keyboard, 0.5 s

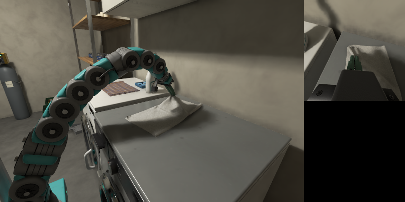R 124 246 750, 47 75 47, 71 -1 -71, 2. Camera 1155, 1 37 93, 100 -2 0

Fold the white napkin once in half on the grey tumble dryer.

> d10 f17 w12 k1 j1 x2
